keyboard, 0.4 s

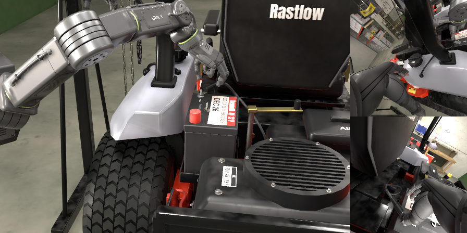R 97 431 1090, 1 96 26, 96 6 -26, 43, tips 9 12 104, 18 67 105, 3 68 105, -10 68 102, -18 32 46. L -212 284 1220, 0 100 0, -81 0 -59, 81, tips 13 10 103, 18 -89 104, 3 -90 105, -11 -90 102, -24 -88 86. Camera 1780, 0 45 89, 100 0 0

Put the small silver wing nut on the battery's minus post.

R> r2 s1 k1 q1 j1
